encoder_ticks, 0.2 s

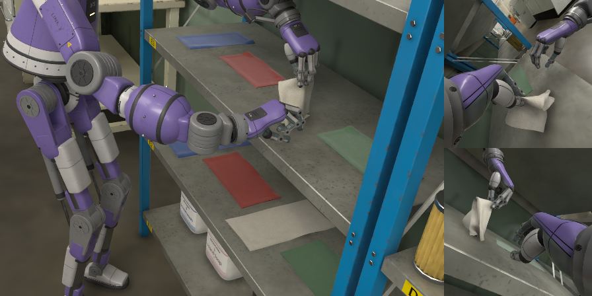R joints 48 20 -6 48 114 -50 -97, 652 -192 993, 60 52 -60, 45 40 80, 22, tips 15 28 124, 24 66 126, 6 65 126, -10 40 66. L joints 74 6 -50 63 41 -59 -8, 641 -44 1057, 26 3 -97, -68 72 -16, 0, tips 15 -38 126, 25 -49 125, 6 -49 126, -10 -43 55. Torso joints 525. Camera 773 -1228 1549, -22 83 -51, 95 31 9
2594,2272,1974,2589,3342,1479,949,22,15,28,124,24,66,126,6,65,126,-10,40,66,2887,2120,1477,2770,2519,1379,1958,0,15,-38,126,25,-49,125,6,-49,126,-10,-43,55,525

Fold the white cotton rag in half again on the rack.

2594,2272,1974,2589,3342,1479,949,23,15,27,125,24,66,126,6,65,126,-10,40,66,2886,2123,1478,2770,2523,1379,1954,0,20,-79,105,18,-31,117,4,-31,115,-10,-43,56,525
